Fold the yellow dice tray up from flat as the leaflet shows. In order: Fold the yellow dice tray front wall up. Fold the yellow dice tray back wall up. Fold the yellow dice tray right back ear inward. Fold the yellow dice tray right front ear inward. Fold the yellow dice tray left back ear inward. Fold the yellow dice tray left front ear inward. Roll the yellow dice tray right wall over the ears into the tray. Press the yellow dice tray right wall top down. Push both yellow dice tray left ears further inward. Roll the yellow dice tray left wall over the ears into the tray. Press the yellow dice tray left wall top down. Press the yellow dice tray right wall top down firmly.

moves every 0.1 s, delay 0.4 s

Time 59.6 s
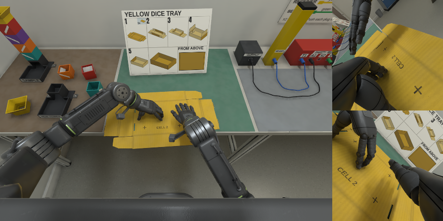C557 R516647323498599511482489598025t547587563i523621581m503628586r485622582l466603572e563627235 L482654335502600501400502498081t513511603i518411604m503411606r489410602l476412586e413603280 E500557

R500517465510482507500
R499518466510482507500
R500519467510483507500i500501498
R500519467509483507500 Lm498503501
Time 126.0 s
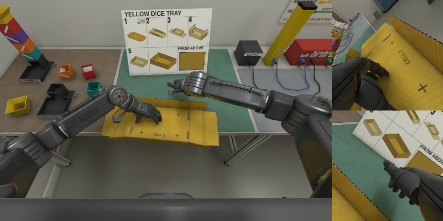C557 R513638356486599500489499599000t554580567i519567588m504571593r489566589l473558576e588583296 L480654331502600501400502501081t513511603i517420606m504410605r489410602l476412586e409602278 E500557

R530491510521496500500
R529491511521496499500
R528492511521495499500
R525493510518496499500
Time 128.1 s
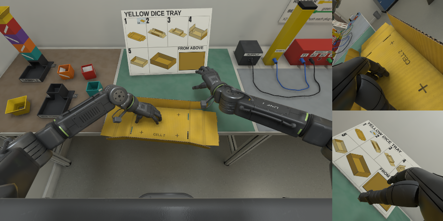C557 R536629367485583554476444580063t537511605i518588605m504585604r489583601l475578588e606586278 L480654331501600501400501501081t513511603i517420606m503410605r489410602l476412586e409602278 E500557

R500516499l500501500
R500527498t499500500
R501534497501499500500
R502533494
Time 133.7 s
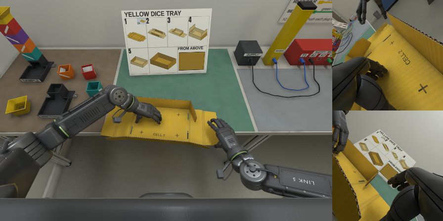C557 R545643311484583554476444579081t513490603i517588605m503590605r490590602l476588586e621585246 L480654331502600501400502501081t513511603i518411604m503411605r489410602l476412586e409602278 E500557

hold
hold
Lm500503502
hold
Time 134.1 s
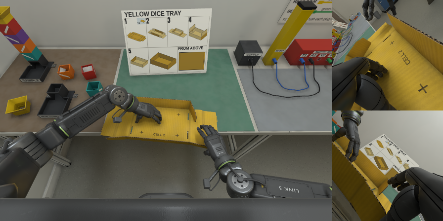C557 R534644306484583554476444579081t513490603i517588605m503590605r490590602l476588586e616593246 L480654331502600501400502501081t513511603i518411604m503410605r489410602l476412586e409602278 E500557

R500499501
R503498506
R507498512
R509498519
R509498523
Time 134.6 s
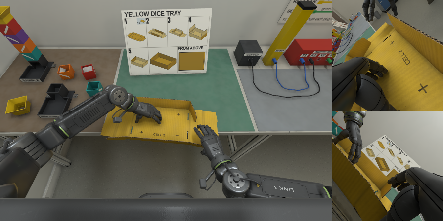C557 R531644306484583554476444579081t513490603i517588605m503590605r490590602l476588586e614595247 L480654331502600501400502501081t513511603i518411604m503410605r489410602l476412586e409602278 E500557

R506498525
R503498527
R498498528 Lm499503501
R493499529e491506518
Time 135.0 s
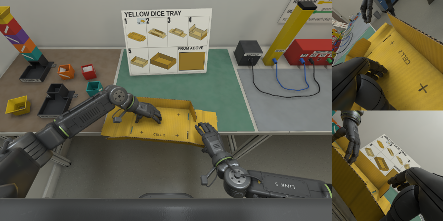C557 R533643309484583554476444579081t513490603i517588605m503590605r490590602l476588586e615594248 L480654331502600501400502501081t513511603i518411604m504410606r489410602l476412586e409602278 E500557

R488499528t499501500
R483499527
R478499523
R474499519
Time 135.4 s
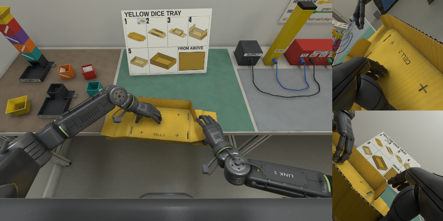C557 R534643316484583554476444579081t513489603i517588605m503590605r490590602l476588586e615594251 L480654331502600502400502501081t513511603i518411604m504410606r489410602l476412586e409602278 E500557

R472499514t500502501
R472499510
R472499505e479514514
R473500501t501502501
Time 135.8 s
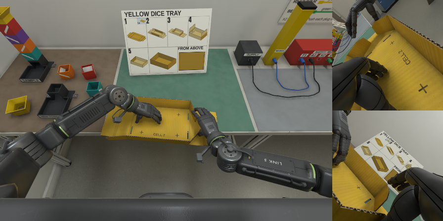C557 R529643326484583554476444579081t512488603i517588605m503590605r490590602l476588586e610597257 L480654331502600501400502501081t513511603i518411604m503410605r489410602l476412586e409602278 E500557

R474500497
R476500495t502502500
R479499493t502501500
R483499491
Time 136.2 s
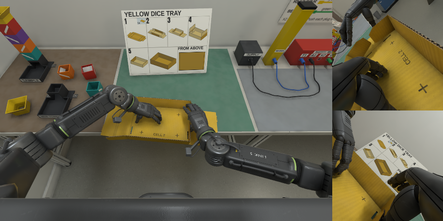C557 R521643330484583554476444579081t512489603i517588605m503590605r490590602l476588586e604602261 L480654331502600501400502501081t513511603i518411604m503410605r489410602l476412586e409602278 E500557

R486499491 Lm500503500
R489499491
Lm500503501
R496500496
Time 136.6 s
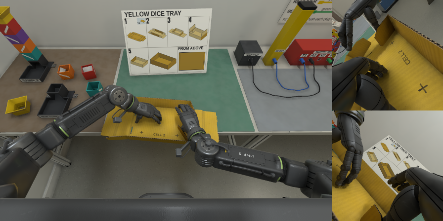C557 R513643329484583554476444579081t513491603i517588605m503590605r490590602l476588586e598606263 L480654331502600501400502501081t513511603i518411604m503410605r489410602l476412586e409602278 E500557

hold
Rt501500500
Rt501501500
Rt501502500
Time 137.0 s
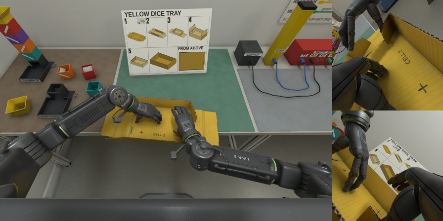C557 R510642326484583554476444579081t513491603i517588605m503590605r490590602l476588586e596609263 L480654331501600501400501501081t513511603i518411604m503410604r489410602l476412586e409602278 E500557

hold
Lm500503502
hold
Lm500504502
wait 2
Rt499500500
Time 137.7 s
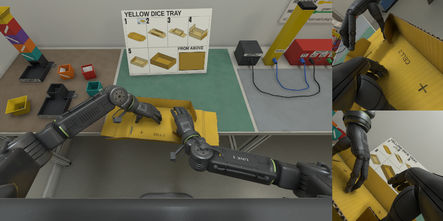C557 R509643326484583554476444579081t514494603i517588605m503590605r490590602l476588586e595609263 L480654331502600501400502501081t513511603i518411604m504410605r489410602l476412586e409602278 E500557

hold
hold
hold
hold
Lm499504502
Rt501500500
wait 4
Lm500504501
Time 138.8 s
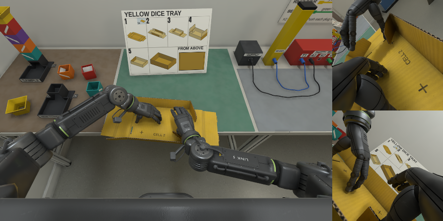C557 R509643326484583554476444579081t513494603i517588605m503590605r490590602l476588586e595609263 L480654331502600501400502501081t513511603i518411604m503410606r489410602l476412586e409602278 E500557

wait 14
Lm499503501
hold
hold
hold
hold
hold
Lm500504501
R501500500
R506500503
R512499506
R520499510
R527498511e520483500
R533497508t500497500
R535494503t499496500
R534491497
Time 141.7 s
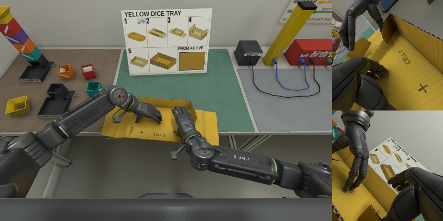C557 R511643326484583554476444579081t513494604i517588605m503590605r490590602l476588586e596608263 L480654331502600501400502501081t513511603i518411604m503410605r489410602l476412586e409602278 E500557

R530487493499500500500t500498500
R521482493497496499500 Lm499504502
R512478496495491498500
R503475500492487497500
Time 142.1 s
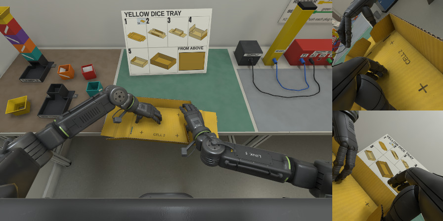C557 R518642329484583554476444579081t513492604i517588605m503590605r490590602l476588586e603603262 L480654331502600501400502501081t513511603i518411604m503410605r489410602l476412586e409602278 E500557

R499474502491485496500 Lm500504502
R496477503492485496500
R496482502494488497500
R497489501
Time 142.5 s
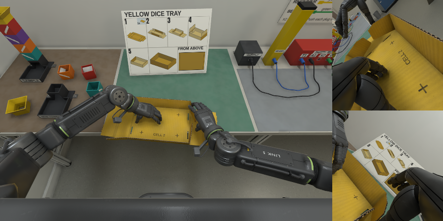C557 R527637328483584551473446580081t513490603i517588605m503590605r490590602l476588586e611595259 L480654331502600501400502501081t513511603i518411604m503410605r489410602l476412586e409602278 E500557

R499494500498496500500
hold
R500499500
hold
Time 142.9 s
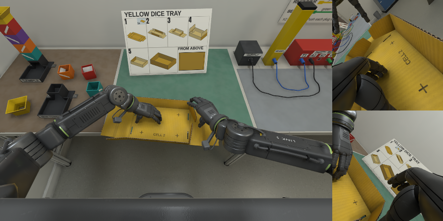C557 R527630328479589541458454579081t513490603i517588605m503590605r490590602l476588586e615586264 L480654331502600501400502501081t513511603i518411604m503410605r489410602l476412586e409602278 E500557

hold
R499500500499498499500 L499496501
R498500500498495498500 L499487504499498502500m499503501
R496500500496491497500 L497474508500495501500
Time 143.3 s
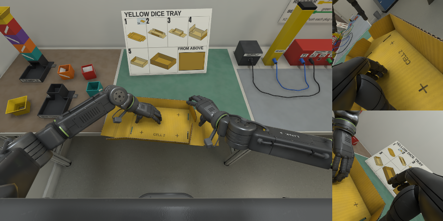C557 R526629328478590538456456578081t513490603i517588605m503590605r490590602l476588586e616585264 L480654331502600501400502501081t513511603i518411604m503411606r489410602l476412586e409602278 E500557

R494501499495488496500 L496463511500492499500m500499499
R493501498494486495500 L492459511501487496500m501497499
R492501498493485494500 L489461510501484493500
R492501499493484494500e498478523 L487465511501481491500
R492500499493484494500 L486469512502480491500e481491490
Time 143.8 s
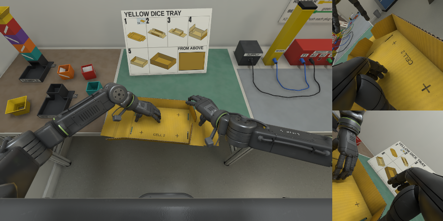C557 R526629328478591536452458577081t513490603i517588605m503590605r490590602l476588586e616583265 L480651332501600501400501499081t513511603i518411604m503413607r489410602l476412586e408601278 E500557

R492501500494484495500 L484476516503480491500
R491501500494484495500 L482482520504480490500
R488503500495484494500 L480487522505481490500
R486503501496484494500 L479490523505481490500
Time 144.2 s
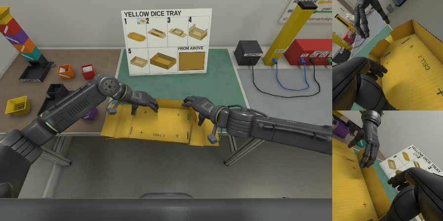C557 R523630327479594526438466571081t513490603i517588605m503590605r490590602l476588586e615578270 L477639336506600503402506484081t513511603i518411604m504411606r489410602l476412586e403597277 E500557

R485504501496484493500 L479491523505481490500
R485503501496484493500 L479491524505480490500
R484503501496484493500 L480492524506480490500
R484504502497484494500 L481493525507480490500
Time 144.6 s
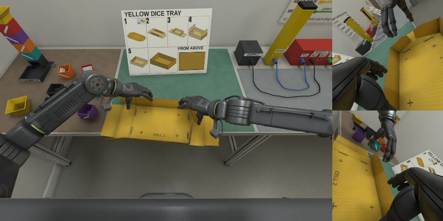C557 R521631327481597516424475560081t513490603i517588605m503590605r490590602l476588586e613571278 L472632342515599508409517463081t513511603i518411604m504410606r489410602l476412586e398596273 E500557

R484504502497484494500 L484496527508481491500
R485505502497484493500 L488499529509481492500
R486507502497484493500 L490500530509481492500
R486511501498484493500e469486524 L491502530510481493500
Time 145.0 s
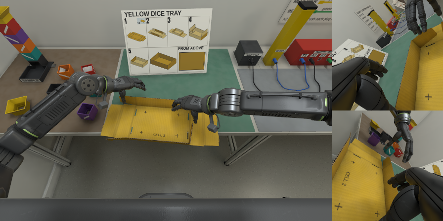C557 R516632327485599509413483547081t513490603i517588605m503590605r490590602l476588586e608565287 L466629350523596517421529446081t513511603i518411604m504410606r489410602l476412586e396596270 E500557

R486515501498484493500 L491501530510480493500
R485519500499484494500 L492503529510481493500
R488526499499486495500 L494509526509483494500
R491530499499490497500 L495517522507486495500
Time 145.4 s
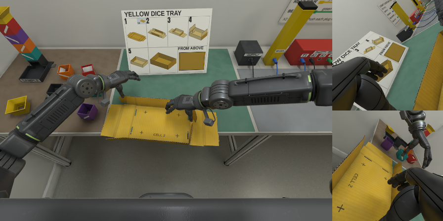C557 R511634327491600504405491531081t513490603i517588605m503590605r490590602l476588586e599556297 L462628359527591530437541434081t513511603i518411604m504410606r489410602l476412586e398599268 E500557

R495531499499494498500 L497524514505490497500
R498528500500497499500 L499528507
R499523499 L499526502
R500519500 L499522499
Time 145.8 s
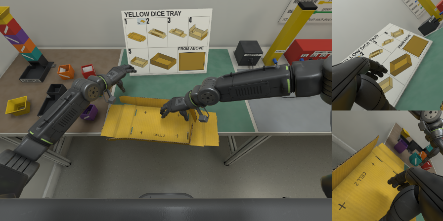C557 R508639328497600501401497516081t513490603i517588605m503590605r490590602l476588586e590557302 L459629368527586543452551428081t513511603i518411604m504410606r489410602l476412586e404605267 E500557

R500515499 L499517497
R499512499 L499512497
R500509499 L499508496
R500507499 L499505496
